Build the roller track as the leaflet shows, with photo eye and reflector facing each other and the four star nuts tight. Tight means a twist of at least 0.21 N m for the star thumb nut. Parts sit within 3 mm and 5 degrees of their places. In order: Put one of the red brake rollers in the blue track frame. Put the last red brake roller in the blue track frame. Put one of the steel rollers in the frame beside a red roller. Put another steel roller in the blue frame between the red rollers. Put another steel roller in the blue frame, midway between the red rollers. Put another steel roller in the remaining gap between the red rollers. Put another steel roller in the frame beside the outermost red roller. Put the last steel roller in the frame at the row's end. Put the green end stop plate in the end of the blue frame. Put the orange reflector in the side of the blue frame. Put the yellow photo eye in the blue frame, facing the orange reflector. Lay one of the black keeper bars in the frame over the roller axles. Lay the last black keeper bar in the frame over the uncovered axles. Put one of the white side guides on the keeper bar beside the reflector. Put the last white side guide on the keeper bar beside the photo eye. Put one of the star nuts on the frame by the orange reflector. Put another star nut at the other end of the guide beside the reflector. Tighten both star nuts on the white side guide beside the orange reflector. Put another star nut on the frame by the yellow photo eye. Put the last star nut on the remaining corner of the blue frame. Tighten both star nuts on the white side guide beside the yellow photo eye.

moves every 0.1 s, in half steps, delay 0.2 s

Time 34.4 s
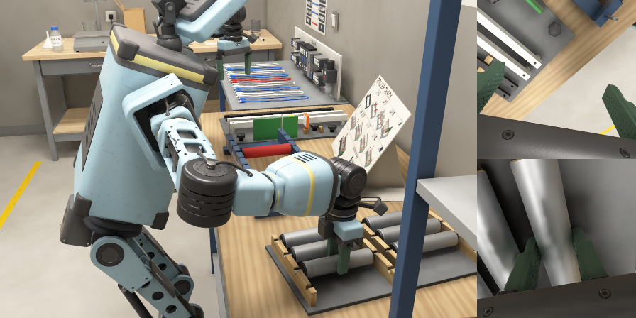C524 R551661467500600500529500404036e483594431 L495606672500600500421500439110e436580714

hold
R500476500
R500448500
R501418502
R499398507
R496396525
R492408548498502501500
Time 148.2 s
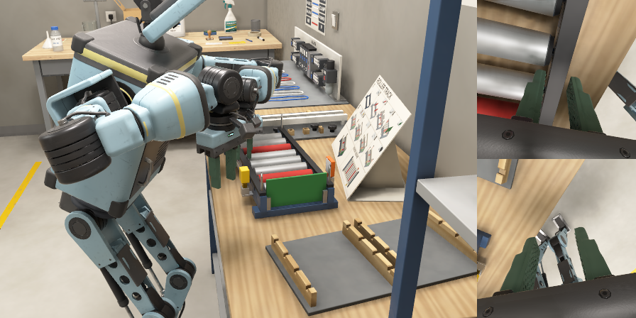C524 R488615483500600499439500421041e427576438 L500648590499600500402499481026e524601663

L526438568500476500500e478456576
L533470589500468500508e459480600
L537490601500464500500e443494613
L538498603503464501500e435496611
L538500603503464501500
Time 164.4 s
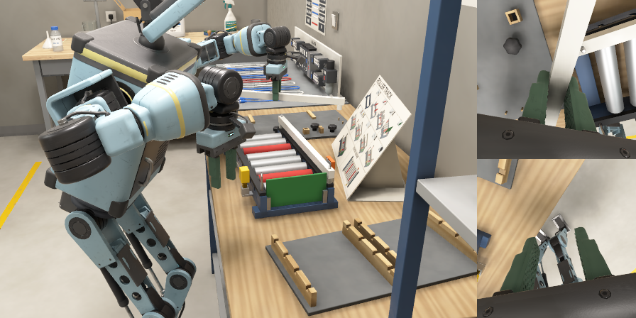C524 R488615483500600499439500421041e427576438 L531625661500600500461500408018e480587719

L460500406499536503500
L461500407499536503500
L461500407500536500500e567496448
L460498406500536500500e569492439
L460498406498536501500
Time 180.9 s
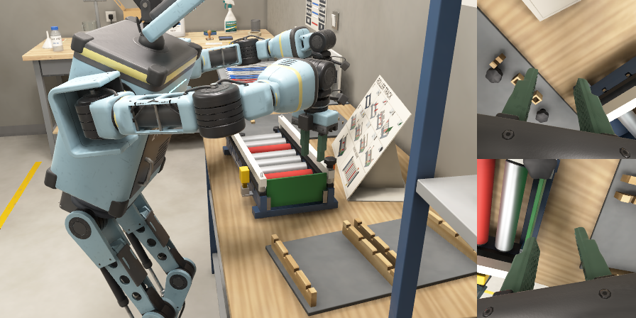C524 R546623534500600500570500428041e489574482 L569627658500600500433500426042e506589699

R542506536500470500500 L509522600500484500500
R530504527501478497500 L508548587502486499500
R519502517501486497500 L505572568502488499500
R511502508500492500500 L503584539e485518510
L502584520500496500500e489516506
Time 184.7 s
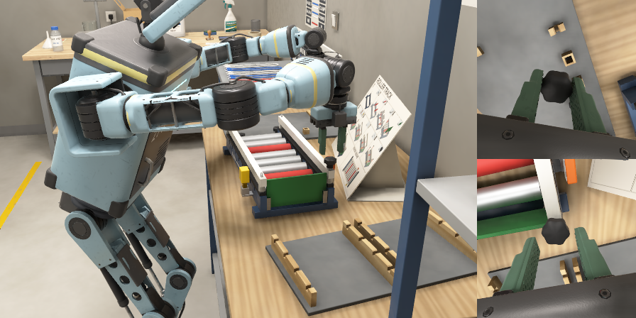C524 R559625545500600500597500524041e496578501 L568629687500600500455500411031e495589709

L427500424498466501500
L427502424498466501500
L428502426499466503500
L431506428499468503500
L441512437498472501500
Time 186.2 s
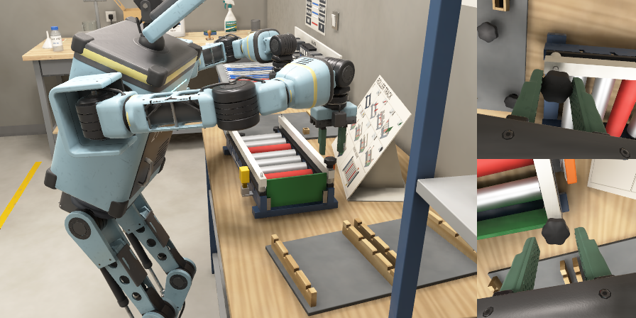C524 R559626545500600500597500523041e496578501 L536630654500600500505500400031e489590714

R500532500 L500524500
R500520500 L500514500
L500504500
L500502500
R500500500500498500480
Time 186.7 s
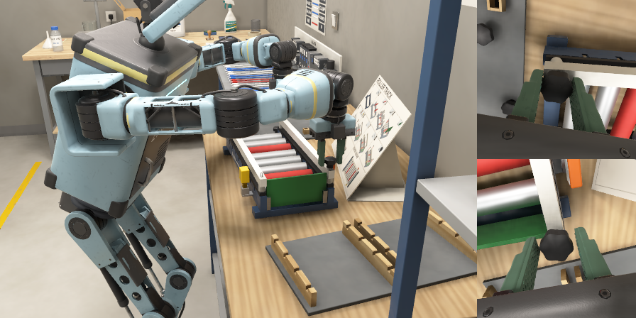C524 R559634545500600500597500523041e496582500 L536636655500600500505500400031e488591714

hold
hold
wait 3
R500500500500546500500 L500502500500546500500e498492501
R500500500500592500500 L500502500500590500500
R500500500500608500500 L500502500500606500500
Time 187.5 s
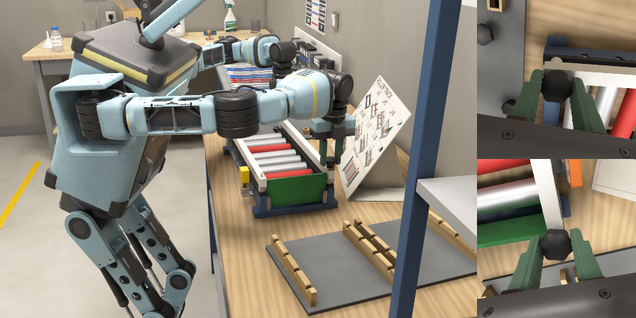C524 R559634545500600500597500524031e496582500 L536636655500600500505500400031e488591714

R500500500500608500500 L500502500500608500500
R500500500499608498500 L500502500500608500500
R500500500499610498500e499490498 L500502500500608500500
R500500500500610500500 L500502500500608500500
R500500500500608500500 L500502500500608500500
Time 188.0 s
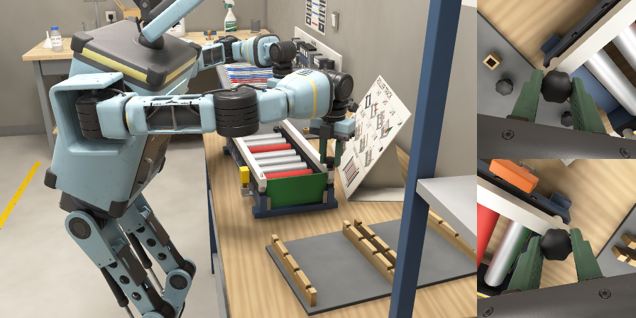C524 R559634545500600500575500434031e496581500 L536636654500600500422500438031e488591714

R500500500500608500500 L500502500500608500500e500494500
R500500500500610500500 L500502500500608500500
R500500500500610500500 L500502500500606500500
R500500500500608500500 L500502500500606500500
R500500500500608500500 L502502499500608500500
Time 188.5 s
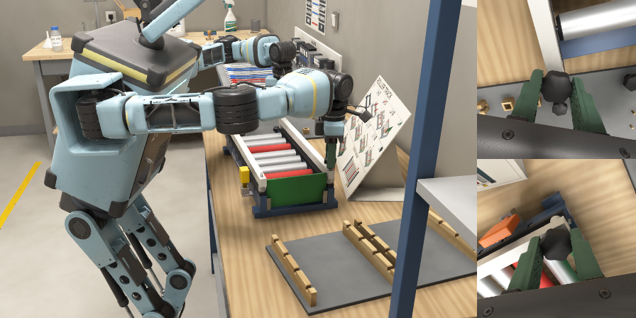C524 R559634545500600500482500402031e496580499 L536636654500600500406500534031e488590714

R500500500500608500500 L502502499500608500500
R500500500500608500500e498488501 L502502499500608500500
R499500498500610500500 L502502499500608500500
R499500498500610500500 L502502499500608500500
R499500498500604500500 L502502499500602500500e502496499
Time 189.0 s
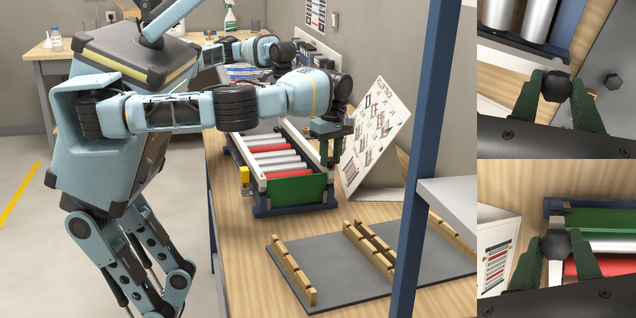C524 R559634545500600500406501465031e496578499 L536636654500600500480500598031e488591714

R499500498500582500500 L502502499500580500500
R499500498500556500510 L502502499500554500510
R499500498500528500508 L502502499500528500508
R502500499500508500500
hold
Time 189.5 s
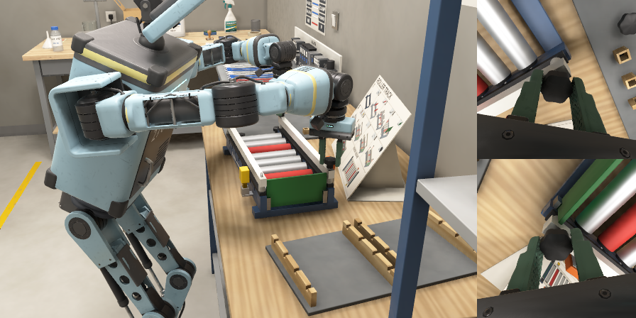C524 R559634545501600500411500546039e496577500 L536636655500600500557500582033e488591714

L501500502500500500500
R498500501
hold
hold
hold
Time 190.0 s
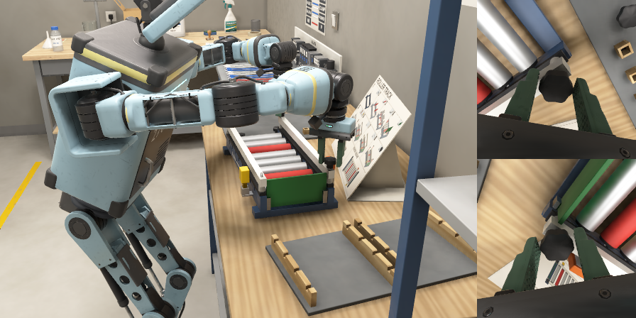C524 R559634545500600500413500549039e496577500 L536636655500600500561500579039e488591714

R500500500500454500500 L500500500500454500500
R500500500500408500500 L500500500500408500500
R500502500500392500500 L500500500500392500500
R500500500500390500500 L500498500500390500500
R500500500500390500500 L500500500500390500500e500494500
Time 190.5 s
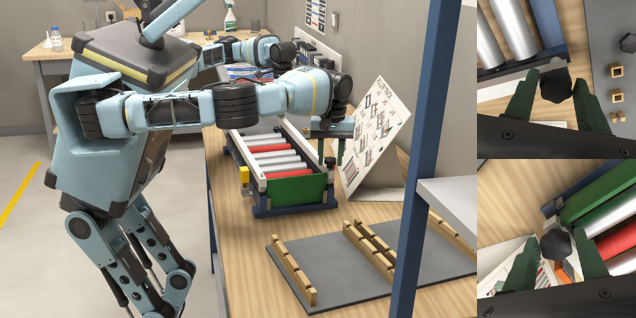C524 R559634545500600500400500507039e496578499 L536636655500600500521500598039e488591714

R500500500500390500500 L499500498500390500500
R500500500500390500500 L500498500500390500500
R500500500500390500500 L500500500501390502500
R500502500500390500500 L500502500501390502500
R502500499499390498500 L500500500500390500500
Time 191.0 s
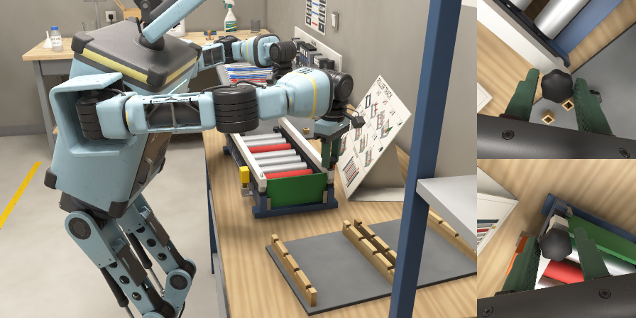C524 R559634545500600500444500417039e496579499 L536636655500600500426500567039e488590714

R500500500499390498500 L500498500500390500500e498494501
R500500500500390500500 L500500500500390500500
R500500500500390500500 L500500500500390500500
R500502500500390500500 L500502500500390500500
R500500500500392500500 L500498500500390500500
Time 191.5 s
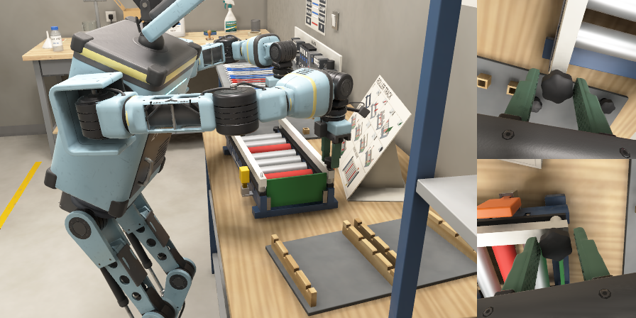C524 R559634545500600500544500410039e496581499 L536636654500600500405500469039e488590714

R500500500500392500500 L500498500500390500500
R500500500500390500500 L500500500501390502500
R500500500500390500500 L500502500501390502500e499494503
R500500500500390500500 L500500500500390500500
R500500500500390500500 L500498500500390500500
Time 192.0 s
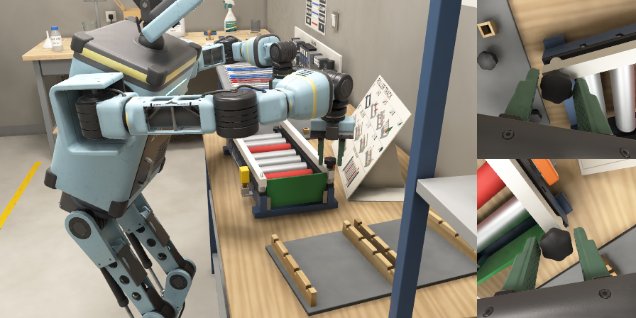C524 R559634545500600500600500492039e496582499 L536636654499600500479500402039e488591714

R500498500500390500500 L500500500500390500500
R500500500500390500500 L500500500500390500500
R500500500500390500500e502494504 L500500500500390500500
R500502500500390500500 L500500500500390500500
R501500502500390500500 L500500500500390500500
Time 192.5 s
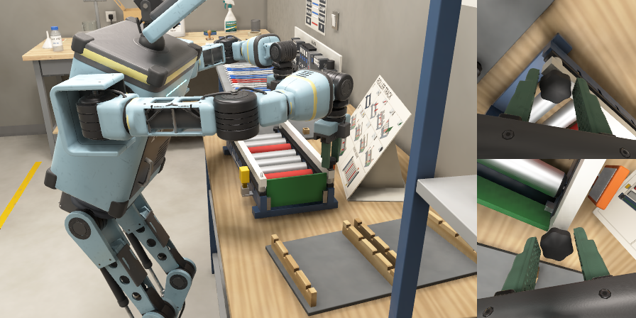C524 R559634545500600500556500583039e496583499 L536636655499600500574500433039e488590714

R500500500500394500500 L500500500500396500500
R500500500500418500500 L500500500500418500500
R500500500500444500500 L500500500500444500500e500494500
R500500500500472500500 L500500500500472500500
hold
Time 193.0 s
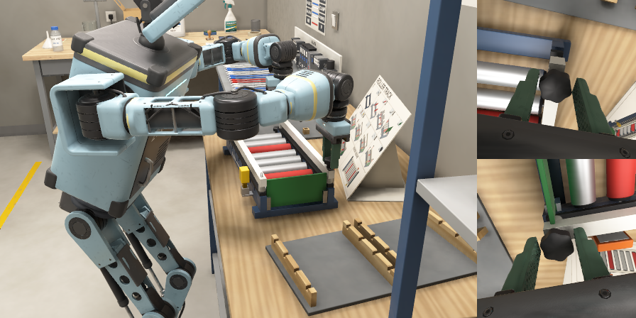C524 R559634545500600500470500596039e496583499 L536636655499600500599501516039e488591714

hold
R500500500500500500482 L500500500500500500482
hold
L500500500
hold
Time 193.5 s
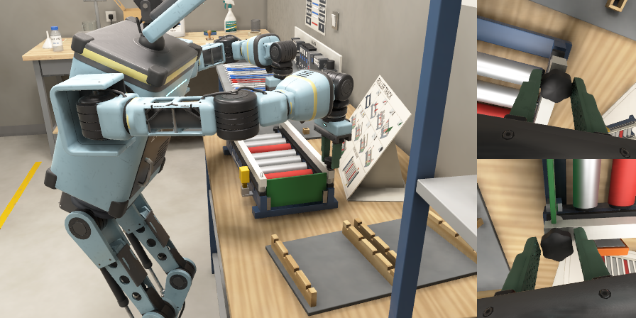C524 R559634545500600500463500593039e496583499 L536636654499600500597501524031e488590714

hold
hold
hold
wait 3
R500502500498546501500 L500500500500546500500
R500502500498592501500 L500500500500592500500
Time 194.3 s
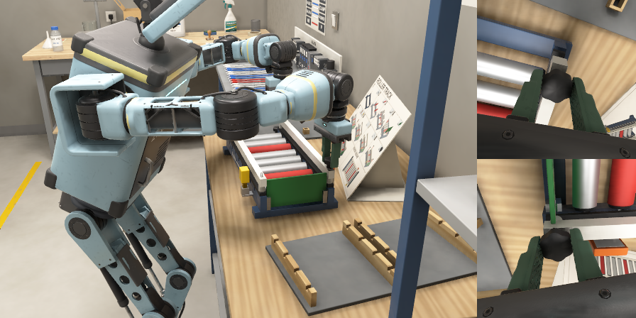C524 R559634545500600500463500593031e496583499 L536636654499600500597501524031e488590714

R500502500500608500500 L502500499500608500500
R499502498500610500500 L502500499500610500500
R499502498500610500500 L502500499499610498500
R500502500498610501500 L502500499499610498500e498494501
R500502500498610501500 L503500501500610500500
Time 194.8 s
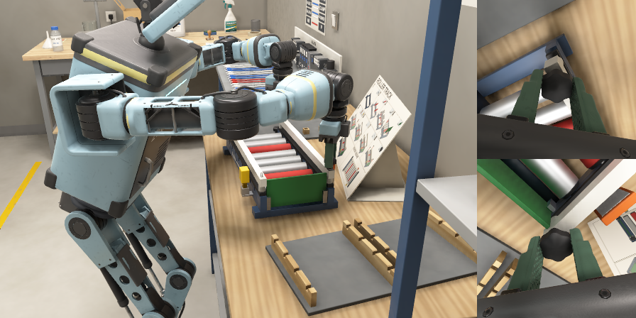C524 R559634545500600500546499589031e496583499 L536636654499600500581501442031e488591714

R500502500500610500500 L502500499500610500500
R499502498500610500500 L502500499499610498500
R499502498500610500500 L502500499499610498500
R500502500500610500500e502490504 L502500499500610500500
R500502500500610500500 L502500499498610501500
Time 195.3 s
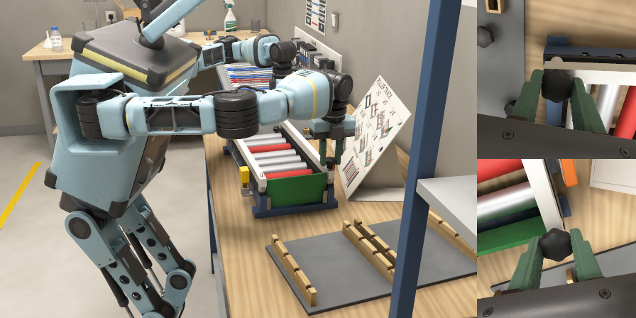C524 R559634545500600500600500504031e496582499 L536636655500600500491500400031e488590714

R500502500500610500500 L502500499498610501500e500494500
R499502498500610500500 L502500499498610501500
R499502498500610500500 L502500499498610501500
R499502498500610500500 L502500499498610501500
R500502500500610500500 L502500499498610501500
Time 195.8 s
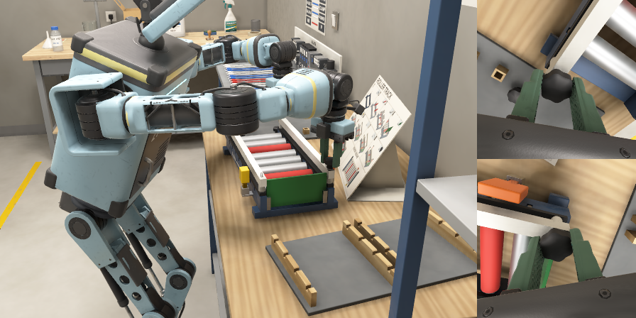C524 R559634545501600500554500416031e496581499 L536636655500600501409500458031e488590714

R500502500500610500500 L502500499498610501500
R500502500500610500500 L502500499498610501500
R499502498500610500500 L502500499500610500500e500494500
R499502498500610500500 L502500499500610500500
R499502498500610500500 L500500500500610500500
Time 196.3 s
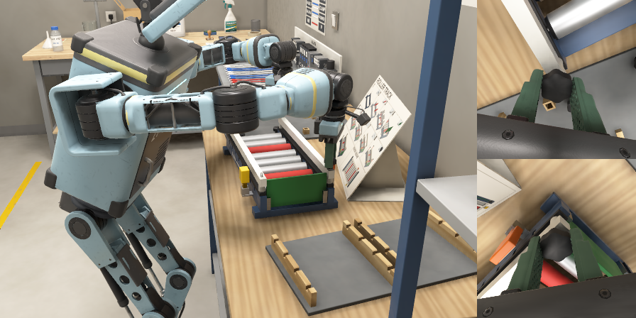C524 R559634545500600500454500411031e496580499 L536636655500600500418500557031e488591714

R500502500500610500500 L500500500500610500500
R500502500500610500500 L502500499500610500500
R499502498500610500500 L502500499500610500500
R499500498500604500500 L502500499500606500500
R500500500500582500500e497488499 L500500500500584500500
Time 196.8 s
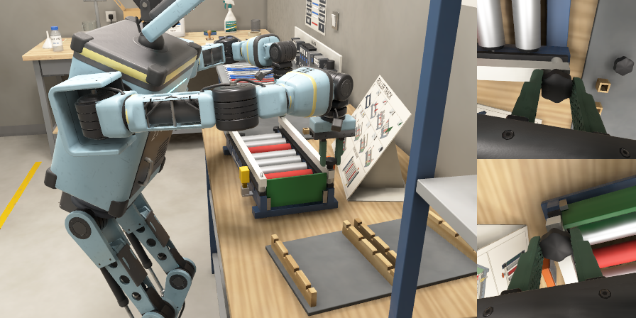C524 R559634545500600500400500495031e496579500 L536636655500600500509500600031e488591714

R500502500500556500510 L500500500500556500510e500494500
R500500500500530500508 L500500500500528500508
hold
hold
R500500500 L500500500500500500500
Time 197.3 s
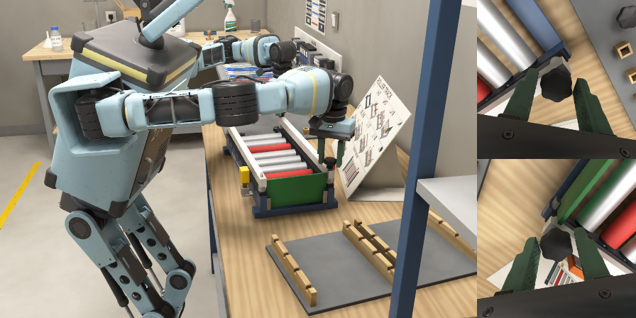C524 R559634545500600500413500549039e496577500 L536636654500600500561500579039e488590714

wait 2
R502500499500454500500 L500500500500454500500
R502500499500406500500 L500500500500406500500
R500500500500390500500 L500500500500390500500
R500500500500392500500 L500500500500390500500
R500500500500392500500 L500500500500390500500
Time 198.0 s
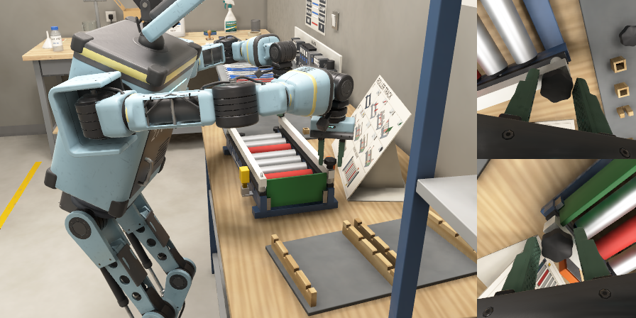C524 R559634545500600500401500516039e496578500 L536636655500600500530500595039e488591714

R500500500500390500500 L500500500500390500500e500494500
R500500500500390500500 L500500500500392500500
R500500500500390500500 L500500500500390500500
R500500500500390500500 L500502500501390502500
R500500500500390500500 L500500500500390500500
